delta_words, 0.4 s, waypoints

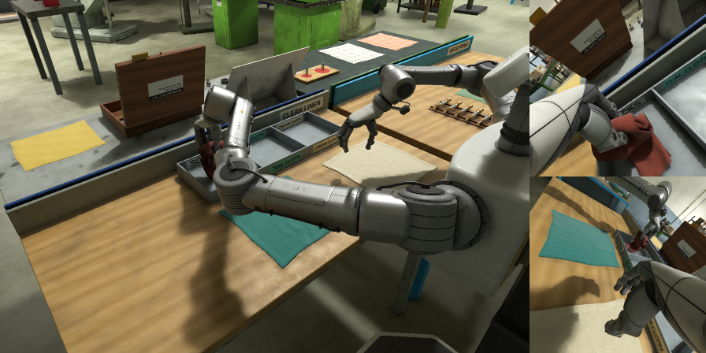R 298 643 1076, 0 100 0, -100 0 -5, 59, tips 12 13 134, 25 88 136, 7 88 135, -12 89 131. L -187 653 1093, 3 100 -4, 64 -5 -77, 9, tips 15 -30 135, 25 -56 136, 7 -56 137, -12 -53 132. Base. Camera 755, -1 58 82, 100 1 0

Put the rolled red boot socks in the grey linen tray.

R right 0 close 1t500500500i500500500m500500500r500500500 L left 16 down 33 away 21 tipaway 7 tipleft 6 close 9t502482495i497510496m499507497r500502499 B500500500
